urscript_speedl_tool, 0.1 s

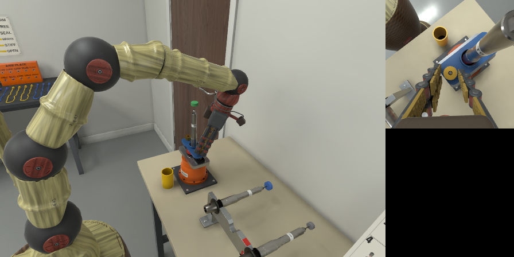R 44 489 690, -34 94 5, 17 0 99, 33. Camera 1506, 1 51 86, 100 -2 0

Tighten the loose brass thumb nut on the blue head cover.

speedl(in_tool([0.004, 0.012, 0.001, 0.26, -0.01, -0.65]), a=5)
rq_move(191)
